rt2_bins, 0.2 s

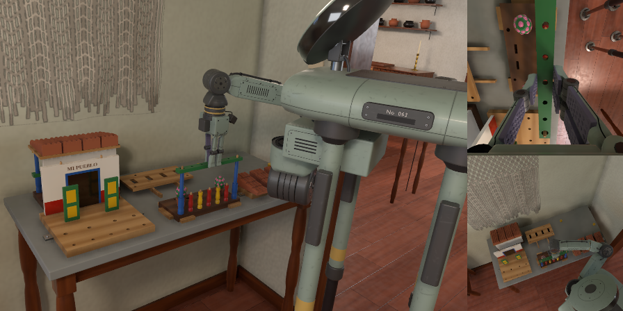R 524 -67 159, 0 0 -100, -94 34 0, 21. Base. Camera -108 941 590, 45 -83 -33, -86 -50 7

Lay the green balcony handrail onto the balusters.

0 128 128 124 128 128 128 255 128 128 128
